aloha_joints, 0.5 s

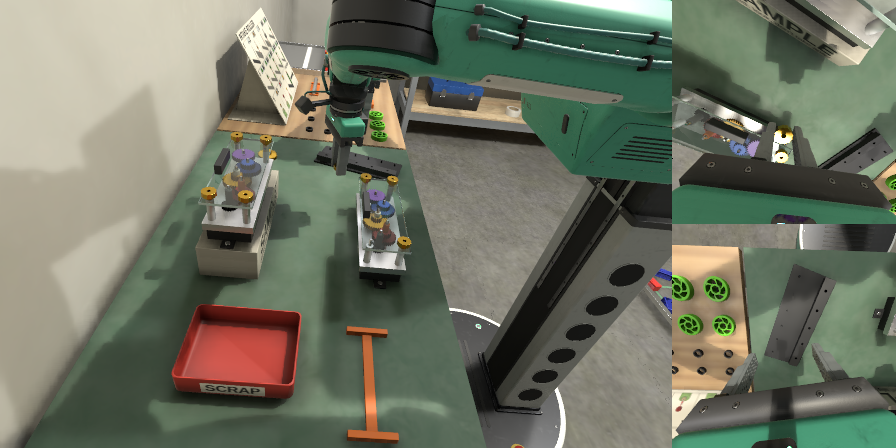R joints 116 70 -138 126 83 -66 41, 431 -366 156, 0 0 -100, -21 98 0, 80. L joints 94 5 -113 98 91 -67 -70, 485 -75 137, 0 0 -100, 31 -95 0, 25. Torso joints 709. Base. Camera 519 657 552, -5 -79 -62, -99 -2 10
[1.647, 0.093, -1.974, 1.709, 1.589, -1.163, -1.226, 0.22, 2.025, 1.228, -2.416, 2.192, 1.444, -1.144, 0.717, 0.72, 0.709, 0.000, 0.000, 0.000]

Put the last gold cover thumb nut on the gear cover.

[1.669, 0.196, -2.011, 1.849, 1.546, -1.143, -0.818, 0.00, 2.004, 1.231, -2.401, 2.189, 1.435, -1.144, 0.718, 0.72, 0.712, 0.000, 0.000, -0.001]
